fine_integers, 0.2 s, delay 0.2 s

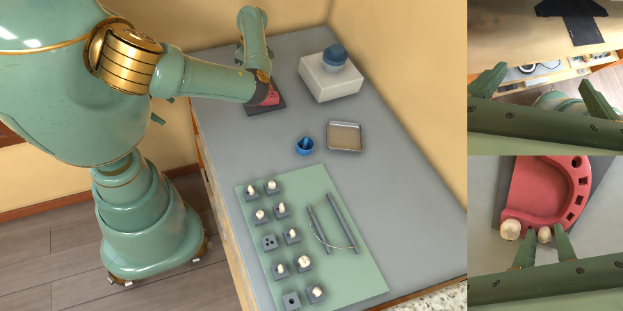R 499 -170 939, 0 0 -100, -100 -4 0, 28. L 267 32 804, 32 -69 -65, -86 -50 11, 110. Base. Camera -229 -713 1787, 42 36 -83, 64 -77 -1
49926,-16982,93873,22629,-21767,5,2757,26726,3219,80361,21786,-11731,9147,11000,0,0,0

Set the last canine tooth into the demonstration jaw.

49298,-17671,97069,22827,-21571,6,3156,26726,3224,80357,21786,-11733,9150,11000,0,-1,0
